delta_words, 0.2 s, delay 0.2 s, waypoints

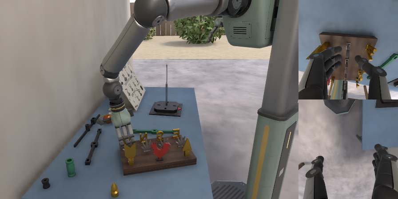R 487 191 1609, 0 100 0, -99 0 16, 126, tips 0 -75 145, 23 74 147, 0 74 147, -23 74 147. L -106 504 832, 18 98 4, -20 0 98, 33, tips 0 26 145, 23 -25 147, 0 -25 147, -23 -25 147. Base. Camera 609, -1 36 93, 100 2 0

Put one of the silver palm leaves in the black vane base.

R right 0 L down 35 tipaway 0 close 4t500496499i500502500m500502500r500502500 B500500500
